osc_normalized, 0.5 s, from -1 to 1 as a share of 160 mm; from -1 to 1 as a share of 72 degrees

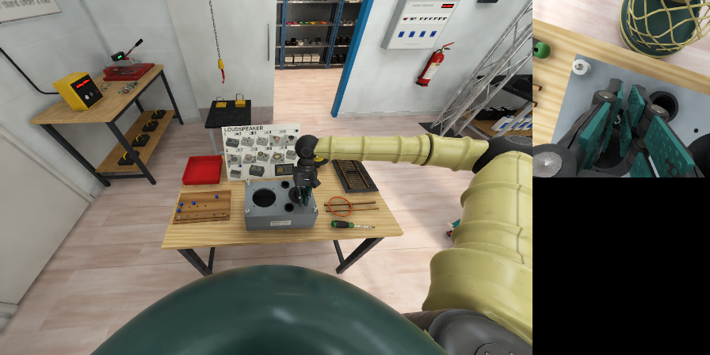R 538 -193 173, -27 -1 -96, 1 100 -1, 10. Base. Head -5 48. Camera 129 -8 780, 67 -6 -74, -9 -100 0

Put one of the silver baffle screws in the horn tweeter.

[0.004, -0.003, -0.024, 0.000, 0.000, 0.000, 1.00, 0.000, 0.000, 0.000, 0.000, 0.000]
